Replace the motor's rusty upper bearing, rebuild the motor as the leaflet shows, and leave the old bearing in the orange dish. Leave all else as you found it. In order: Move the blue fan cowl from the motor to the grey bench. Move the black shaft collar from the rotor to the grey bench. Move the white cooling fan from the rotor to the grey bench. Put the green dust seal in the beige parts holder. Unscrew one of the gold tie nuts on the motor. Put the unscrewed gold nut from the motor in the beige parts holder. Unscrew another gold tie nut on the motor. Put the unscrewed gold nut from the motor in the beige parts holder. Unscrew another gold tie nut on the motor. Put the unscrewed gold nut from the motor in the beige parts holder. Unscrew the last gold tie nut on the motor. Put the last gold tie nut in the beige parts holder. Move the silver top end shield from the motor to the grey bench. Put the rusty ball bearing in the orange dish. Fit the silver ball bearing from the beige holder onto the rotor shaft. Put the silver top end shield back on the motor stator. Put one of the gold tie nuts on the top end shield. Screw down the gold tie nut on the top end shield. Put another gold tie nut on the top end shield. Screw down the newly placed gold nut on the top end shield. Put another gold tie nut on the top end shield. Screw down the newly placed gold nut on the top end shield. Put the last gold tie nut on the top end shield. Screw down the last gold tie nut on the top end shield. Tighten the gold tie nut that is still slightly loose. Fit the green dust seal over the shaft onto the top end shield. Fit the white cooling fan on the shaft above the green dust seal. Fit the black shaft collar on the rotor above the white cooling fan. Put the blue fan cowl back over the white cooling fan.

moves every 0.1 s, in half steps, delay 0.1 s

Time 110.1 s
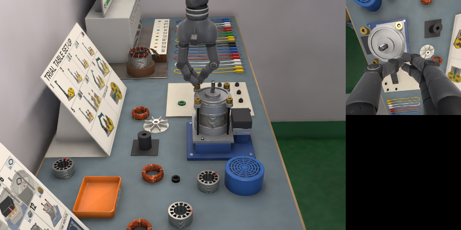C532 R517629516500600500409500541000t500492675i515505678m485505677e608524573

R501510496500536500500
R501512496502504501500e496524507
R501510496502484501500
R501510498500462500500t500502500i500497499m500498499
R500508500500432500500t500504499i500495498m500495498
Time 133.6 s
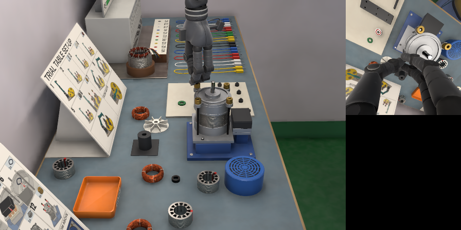C532 R517629517500600500553500415000t500492675i515503676m485503678e608512566

R500512500499402502500e502490494
R501512498499402502500t500505498e502490494
R501512496500400500500e498490493
R502506492500400500500e499488491
R505504491498402499500e501486492
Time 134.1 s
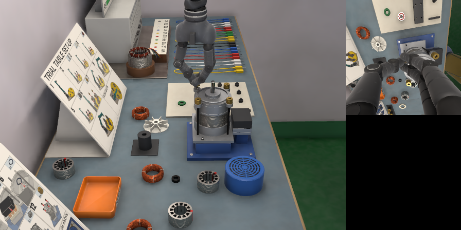C532 R516630517500600501600500491000t500491675i515501676m485501677e608506563

R505504491498400499500e501486492
R506506494498400499500e499486491
R506506496498400499500e499486489
R506506496500400500500
R508506496500424500500
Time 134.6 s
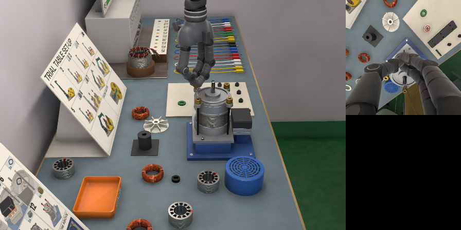C532 R516630516499600500566500575000t500491675i515500676m485501677e608500559

R508506496498462499500
hold
R506506500501498498500
hold
R505500497t500504498i500501500m500499499
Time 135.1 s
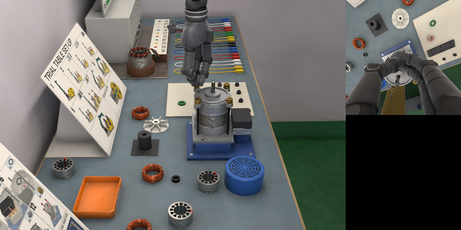C532 R516630516499600500553501585000t500491675i515500676m485501677e609500559

R505492497t500497500i500509501m500508500e499510508
R502490501503498499500t500489501i500517502m500517501e495516509
R496492507505498497500t500486502i500519502m500519502e483514501
R494494506506500496500m500514501e480514498
R496496501e486520506
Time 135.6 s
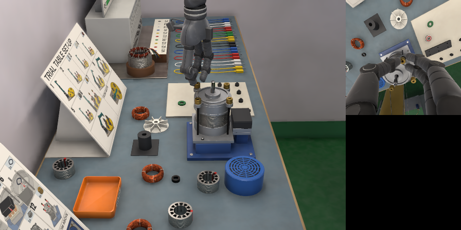C532 R516628518501600502553497585018t500479677i515519678m485519678e607502559

Ri500502500e494520511
hold
hold
hold
hold
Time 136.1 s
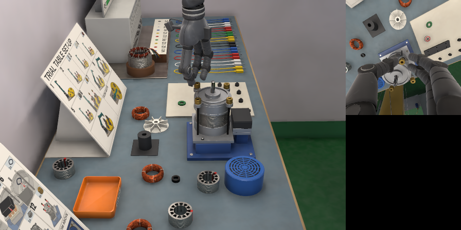C532 R516628518502600503553497585022t500477677i515521678m485522678e606504560

R504506495
R506514494
R506516496
R503512497
R501506498
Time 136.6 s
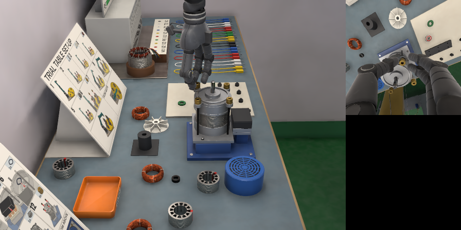C532 R516632517502600503553497585022t500477677i515521678m485522678e606505561

hold
hold
hold
Rt500506500i500495500m500495500
hold
Rt500506500i500495500m500495500
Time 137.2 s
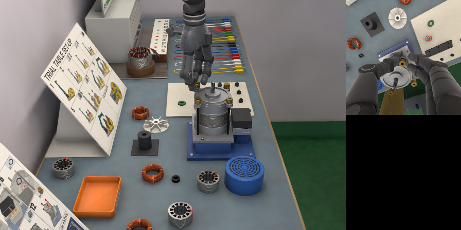C532 R516632517502600503553497585015t500481677i515518678m485519678e605506561

Rt500500499i500495500m500495500
R503498497i500495500m500495500
Ri500495500m500495500
Ri500494500m500495500
Ri500494500m500499500
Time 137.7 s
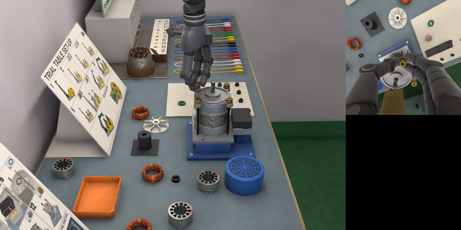C532 R516632517502600503553497585010t500480677i515511678m485513678e606506561

Rt500503499i500499499m500498499
Rt500507498i500498498m500496498
Rt500510496i500496497m500492497
Rt500510496i500495497m500491496
R501496498502494501500i500495498
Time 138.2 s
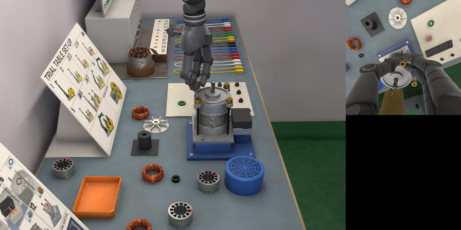C532 R516632517502600503553497585004t500482676i515505676m485513678e605506561

R501494496502484501500m500490496
R501494496500476500500i500499500
R501494496500472500500e500522515
R501492496500476500500e500530519
R501490498500484500500
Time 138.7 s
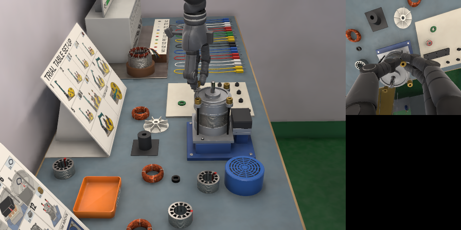C532 R516631517501600503534497594002t500483675i515503675m485513678e606508563

R499478496500492500500
R500462494
R501462504500510500500
R501474521500532500500
R499500542501556498500
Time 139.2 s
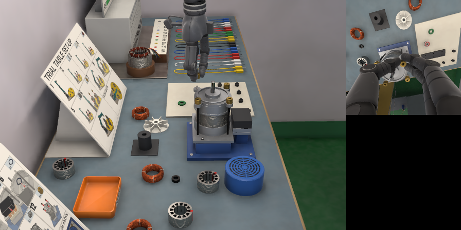C532 R516624519501600503542497591002t500483675i515503675m485513678e609506563

R498530558501578498500e503534524
R497550568502592501500e507536525
R498552571502596501500e507544530
R501552570502598501500e509558537
R500552571502600501500e509562537
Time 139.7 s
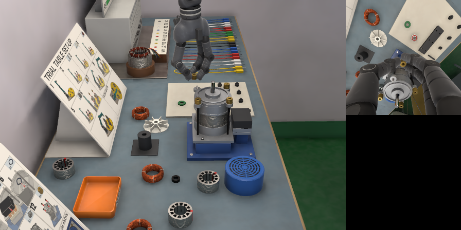C532 R515637538504600500596496528002t500483675i515503675m485513678e611517571

R502554572502600501500e510564535
R500554571502598501500e510562533
R498552571502596501500e511564531
R498552571502600501500e512564529
R499550567502594501500e513558525
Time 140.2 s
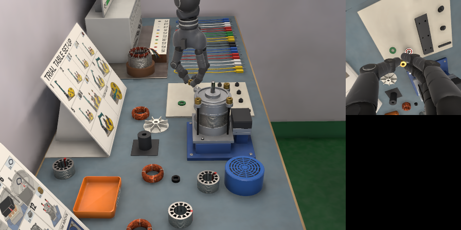C532 R515653559503600497578495438002t500483675i515503675m485513678e615533580

R501548563504588501500e512556523
R500546552504574501500e507548517
R501546536502552501500
R502542520502530501500
R502536507502512501500e501544511
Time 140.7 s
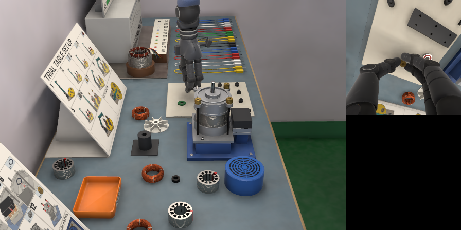C532 R515667572502600496529496404002t500483675i515503675m485513678e617545584

R501526498e499536508
R501516496e494516500
R501508496
hold
hold
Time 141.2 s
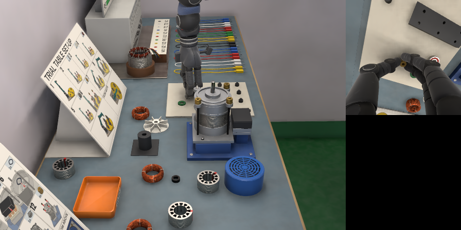C532 R515671573501600497528497404002t500483675i515503675m485513678e616549585

R501500496500500500500t500504499m500495498
Rt500499500m500499500
Rt500498500i500502500m500501500
Rt500497500i500503500m500503500
Rt500496500i500505500m500504500
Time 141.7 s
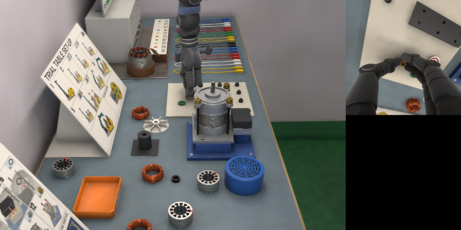C532 R515671573501600497528497404005t500481675i515504675m485514678e616549585

Rt500494500i500511501m500508500
Rt500492501i500513502m500509500
Rt500491502i500512503m500508500
R501496498t500492502m500506500
R501492498t500496502i500504501m500501500
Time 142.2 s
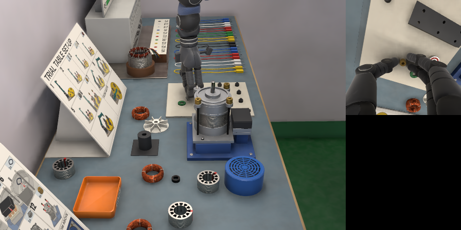C532 R515671573501600497528497404025t500474676i515519677m485524678e616549585

R501484496t500503500i500499500m500496500
R501472496t500509498i500495499m500492499
R506454483500510500500t500511497i500493498m500491498
R513438460500526500500t500501501i500503501m500501501
R518426438500542500500t500497502m500504501
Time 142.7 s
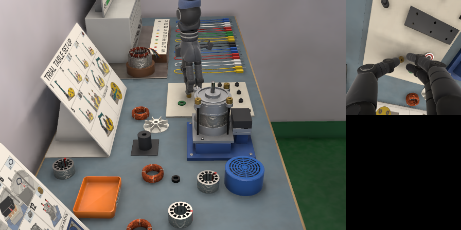C532 R516662569500600497519497402013t500481675i515516677m485517677e619546585

R525426422500554500500e516476501
R526424412501562498500
R525424409501562498500
R526424407501564498500
R527424408501564498500e497472491
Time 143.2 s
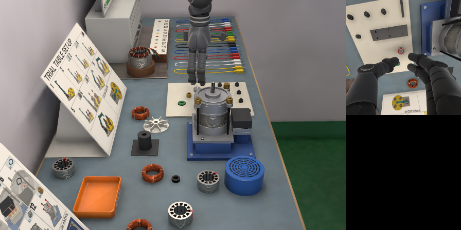C532 R523641546498600498463498407022t500477677i515521678m485522678e624538585

R527424410499562497500e494468487
R525424409499562497500e487466483
R526426407499564497500e485462481
R526426407499564497500e485454476
R527436404499562497500e484434465
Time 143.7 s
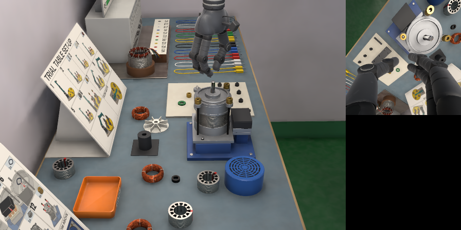C532 R530622521498600500417498445022t500477677i515521678m485522678e621526580

R531452398499562497500e487404450
R531476398499562497500e487398441
R529500402499564497500e483414442
R524524424497558497500e476460463
R515540454496548499500e475508492
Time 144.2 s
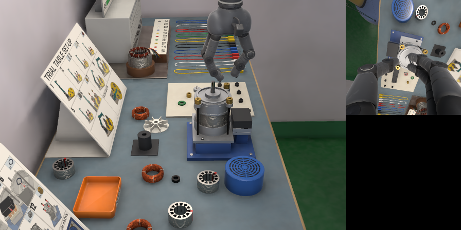C532 R537618496500600501400500500022t500477677i515521678m485522678e615504565

R507544479498536499500e479528508
R502534492498522499500e487526508
R502516494498512499500
R502504494
R502498494
